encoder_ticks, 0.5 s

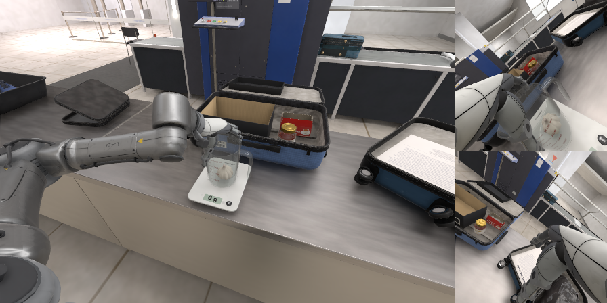R joints 82 66 -30 111 79 -109 56, 614 -278 429, 0 0 -100, 100 0 0, 104, tips 9 -10 133, 25 112 135, 7 113 135, -11 113 131. L joints 45 66 -42 137 46 -70 52, 585 196 145, 16 -6 -99, -89 42 -17, 104, tips 8 19 129, 26 -120 128, 7 -117 132, -11 -117 129. Torso joints 623. Camera 137 28 533, 74 25 -63, 32 -95 0
2980,2798,1705,3312,2945,811,2685,104,9,-10,133,25,112,135,7,113,135,-11,113,131,2563,2802,1570,3603,2574,1247,2639,104,8,19,129,26,-120,128,7,-117,132,-11,-117,129,623

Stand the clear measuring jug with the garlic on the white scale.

2980,2799,1705,3312,2945,811,2685,104,9,-10,133,25,112,135,7,113,135,-11,113,131,2565,2800,1569,3603,2573,1246,2640,104,1,10,131,25,-113,131,8,-109,134,-10,-113,130,623
